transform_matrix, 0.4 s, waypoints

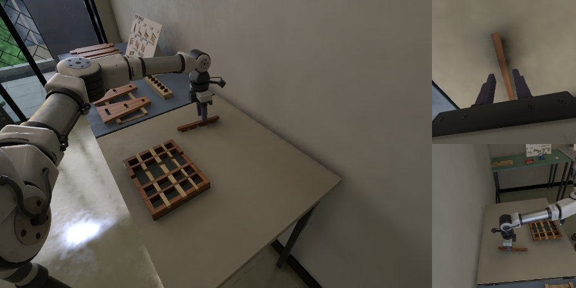R 794 324 50, 0 0 -100, -21 -98 0, 34. Base. Camera 391 -282 542, 46 59 -67, 78 -62 -1
matrix: 0.977 -0.214 -0.003 0.794 -0.214 -0.977 -0.001 0.324 -0.003 0.002 -1.000 0.050; gripper: 0.034
base: 0.000 0.000 0.000

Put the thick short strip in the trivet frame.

matrix: 0.977 -0.214 -0.001 0.793 -0.214 -0.977 0.000 0.323 -0.001 0.000 -1.000 0.017
